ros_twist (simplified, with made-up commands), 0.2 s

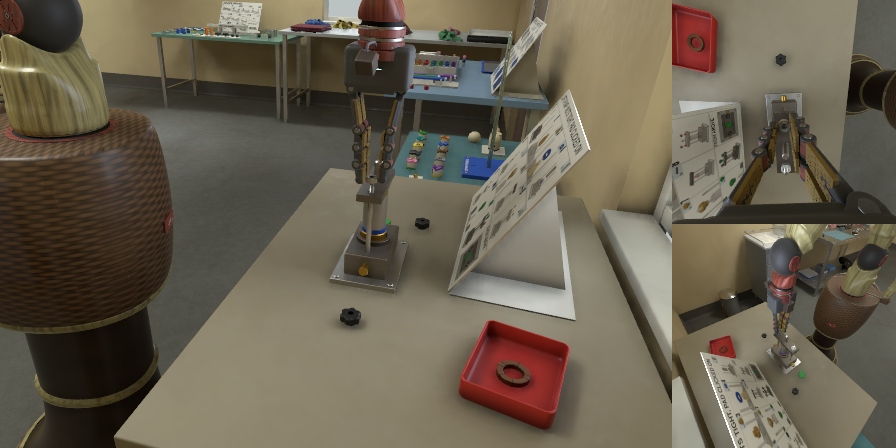R 579 -185 996, 0 0 -100, -96 28 0, 18. Base. Camera 495 -913 1263, 4 89 -44, 100 -3 3

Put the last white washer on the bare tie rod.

twist: {linear: {x: 0.001, y: 0.003, z: -0.020}, angular: {x: 0.00, y: 0.00, z: 0.00}}
gripper: {position: 0.010}
cmd_vel: {linear: {x: 0.000, y: 0.000}, angular: {z: 0.00}}
